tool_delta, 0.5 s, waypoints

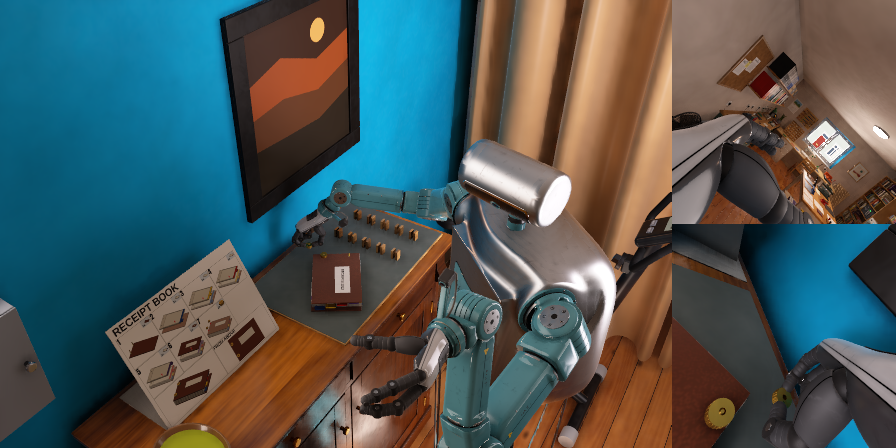R -128 1289 1644, -4 100 2, -100 -3 -6, 7, tips 18 31 106, 18 62 108, 6 45 63. L 17 728 636, -99 0 -11, -11 0 99, 96, tips 15 12 123, 21 -106 124, 4 -106 125. Base. Camera 1339, -2 59 81, 100 3 0

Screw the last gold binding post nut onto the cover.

R520454476499501416493t500503498i501494497m500500500 B500500500
